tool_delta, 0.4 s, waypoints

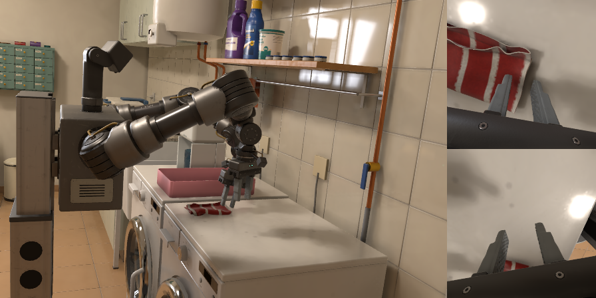R 96 400 1368, 0 100 0, -70 1 -71, 40. L 58 497 1581, -20 98 -8, 92 21 34, 28. Base. Camera 1375, 2 18 98, 100 -8 0

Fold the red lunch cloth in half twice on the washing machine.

R500500500 L500493477489500500504 B500500500
